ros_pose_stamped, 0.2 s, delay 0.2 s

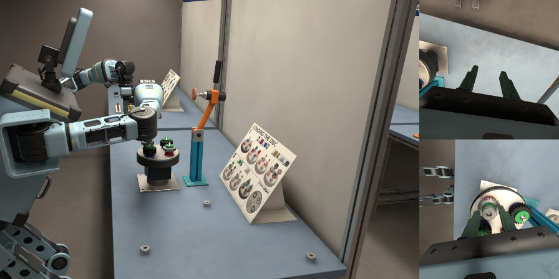R 487 63 212, 1 1 -100, 95 32 1, 41. L 445 327 254, 0 -1 -100, 13 99 -1, 48. Base. Camera 119 -1413 719, 39 86 -32, 92 -39 6
right_pose: {position: {x: 0.4866, y: 0.0630, z: 0.2117}, orientation: {x: 0.584, y: 0.812, z: 0.006, w: 0.002}}
right_gripper: {position: 0.0405}
left_pose: {position: {x: 0.4448, y: 0.3268, z: 0.2542}, orientation: {x: 0.064, y: 0.998, z: -0.003, w: 0.003}}
left_gripper: {position: 0.0484}
base: {forward: 0.0000, left: 0.0000, turn_left: 0.000}

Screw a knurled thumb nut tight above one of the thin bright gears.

right_pose: {position: {x: 0.4866, y: 0.0631, z: 0.2117}, orientation: {x: 0.584, y: 0.812, z: 0.006, w: 0.002}}
right_gripper: {position: 0.0305}
